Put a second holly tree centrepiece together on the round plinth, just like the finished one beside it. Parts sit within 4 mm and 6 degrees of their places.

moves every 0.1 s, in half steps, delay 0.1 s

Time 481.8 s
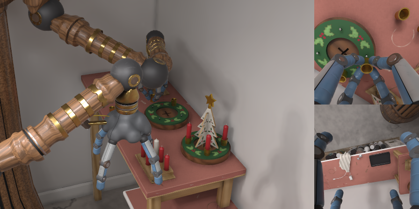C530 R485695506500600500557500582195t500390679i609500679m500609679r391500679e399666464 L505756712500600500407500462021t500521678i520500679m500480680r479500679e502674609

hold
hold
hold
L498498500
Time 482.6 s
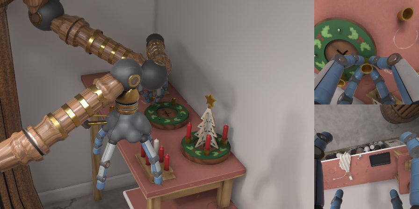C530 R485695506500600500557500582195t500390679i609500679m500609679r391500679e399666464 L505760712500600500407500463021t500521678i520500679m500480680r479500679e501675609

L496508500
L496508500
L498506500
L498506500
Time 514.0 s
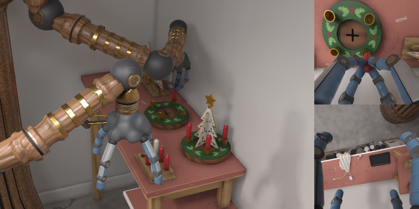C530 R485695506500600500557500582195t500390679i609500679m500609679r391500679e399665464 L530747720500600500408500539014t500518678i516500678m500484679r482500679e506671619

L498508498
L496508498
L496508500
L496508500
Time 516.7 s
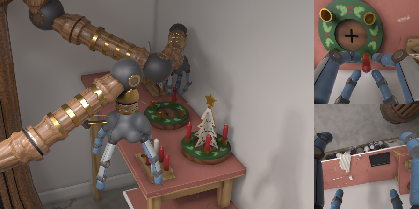C530 R485695506500600500557500582195t500390679i609500679m500609679r391500679e399665464 L530750720500600500408500539044t500531679i531500679m501468679r469500679e505673620

L497444494m499500499
L496440484e504470481
L491454455e493476455
L485476421e475490424
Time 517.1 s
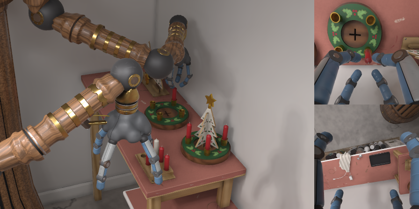C530 R485695506500600500557500582195t500390679i609500679m500609679r391500679e399665464 L530739717500600500408500539043t500531679i531500679m500469679r469500679e506668617

L481494402e461500408
L480498398e455500406
L481502400e452500411
L483506401e448500417
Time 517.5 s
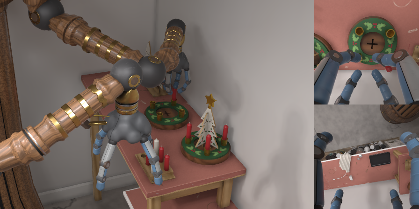C530 R485695506500600500557500582195t500390679i609500679m500609679r391500679e399665464 L526737696500600500408500539044t500531679i531500679m500468678r469500679e499667598

L483508401e443500418
L483508399e436498417
L483506399e435496423
L483508401e431494425
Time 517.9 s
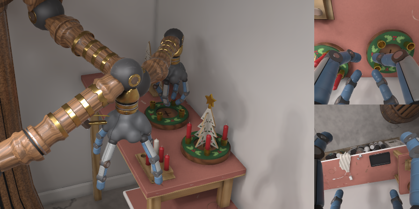C530 R485695506500600500557500582195t500390679i609500679m500609679r391500679e399665464 L523739674500600500408500539044t500531679i531500679m500468678r469500679e486667579

L483508401e428496432
L483506399e424492434
L481508400e423488438
L481508402e423486444
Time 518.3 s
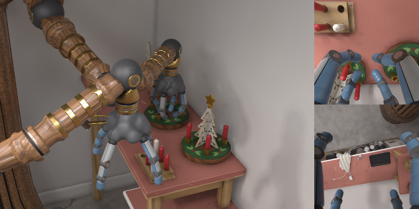C530 R485695506500600500557500582195t500390679i609500679m500609679r391500679e399665464 L520741651500600500408500539044t500531679i531500679m500468678r469500679e469666563

L483508401e422488448
L483506399e420486453
L483506405e425486460
L484508413e432490469
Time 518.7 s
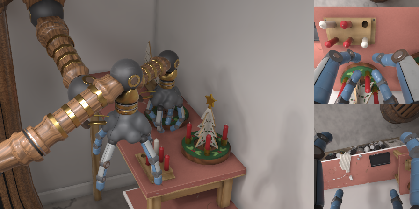C530 R485695506500600500557500582195t500390679i609500679m500609679r391500679e399665464 L516743629500600500408500539044t500531679i531500679m500468678r469500679e451663551

L486510427e443492476
L490510443e458494485
L494514466e477500493
L497520488
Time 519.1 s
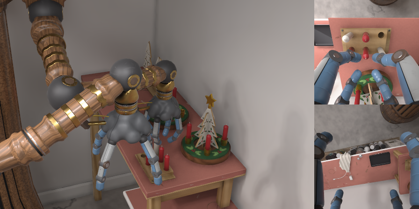C530 R485695506500600500557500582195t500390679i609500679m500609679r391500679e399665464 L514746613500600500408500539044t500531679i531500679m500468678r469500679e437661545

L498518502
hold
hold
hold
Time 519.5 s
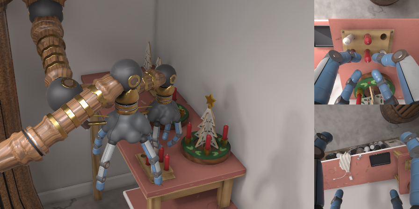C530 R485695506500600500557500582195t500390679i609500679m500609679r391500679e399665464 L514749613500600500408500539044t500531679i531500679m500468678r469500679e436662545

hold
hold
L500500502
L500500504
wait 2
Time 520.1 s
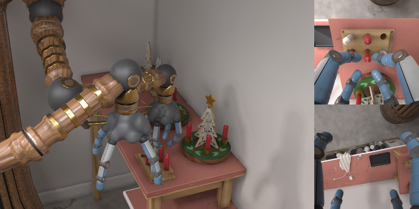C530 R485695506500600500557500582195t500390679i609500679m500609679r391500679e399665464 L514749613500600500408500539044t500531679i531500679m500468678r469500679e437662545

L498516504
L499534506
L499542506
L498540504
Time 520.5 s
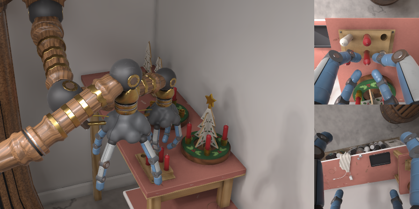C530 R485695506500600500557500582195t500390679i609500679m500609679r391500679e399665464 L514754614500600500408500539044t500531679i531500679m500468678r469500679e437665546

L498532502
L496524502e504508504
L498512502
hold
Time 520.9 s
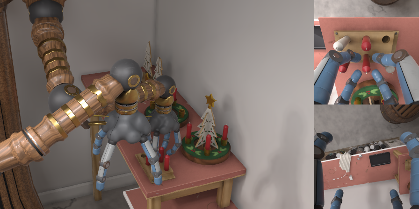C530 R485695506500600500557500582195t500390679i609500679m500609679r391500679e399665464 L514761614500600500408500539044t500531679i531500679m500468678r469500679e437668547

hold
Lt500497500i497500500m500502500r503500500
Lt500495500i495500500m500504500r505500500
Lt500495500r505500500
Lt500495500i495500500m500504500r506500500
Lt500495500i495500500m500504500r506500500
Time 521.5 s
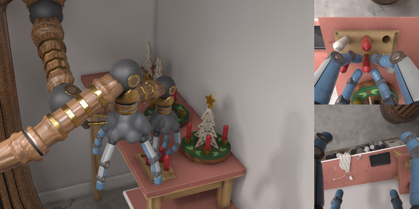C530 R485695506500600500557500582195t500390679i609500679m500609679r391500679e399665464 L514761614500600500408500539035t500527679i527500679m500472679r473500679e437668547

Lt500495500i495500500m500504500r506500500
Lt500495500i495500500m500504500r506500499
Lt500495500i495500500m500505500r506500499
Lt500495500i495500500m500505500r506500500
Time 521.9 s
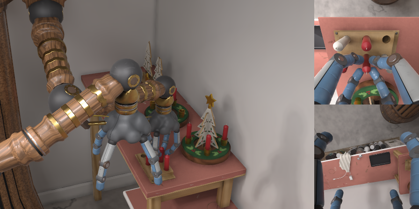C530 R485695506500600500557500582195t500390679i609500679m500609679r391500679e399665464 L514761614500600500408500539025t500520679i522500679m500476679r480500679e437668547

Lt500495500i494500500m500505500r505500500
Lt500495500i499500500m500505500r500499500
Lt500500499m500502500
L498500502t500495497i491500495m500507496r509500495
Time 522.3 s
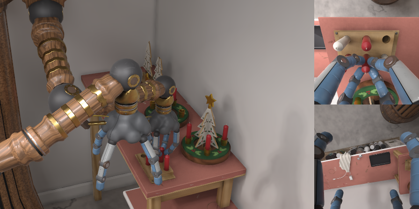C530 R485695506500600500557500582195t500390679i609500679m500609679r391500679e399665464 L514760614500600500408500539017t500516680i519500680m500480680r482500680e437668547

Lt500491494i484500491m500513492r516501492
L498496502t500487493i480500489m500518489r520501489
L498478502m500517490r519500490
L498460504r518500490
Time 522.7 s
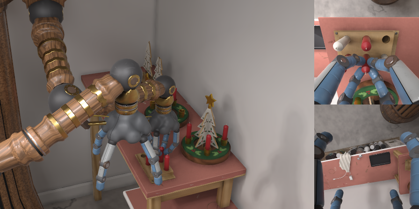C530 R485695506500600500557500582195t500390679i609500679m500609679r391500679e399665464 L514760614500600500408500539015t500515678i518500679m500481678r484500678e437668547

L501450510
L507450523
L518454552e552484514
L527460581e580490529
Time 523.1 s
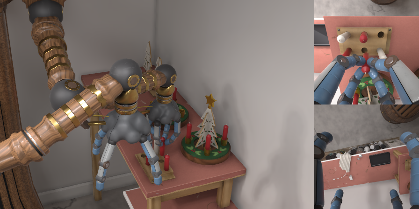C530 R485695506500600500557500582195t500390679i609500679m500609679r391500679e399665464 L515749618500600500408500539014t500515678i518500679m500481678r484500679e439664546

L529464599e591498540
L526466606e592500546
L520472606e586504549
L512478607e583510555
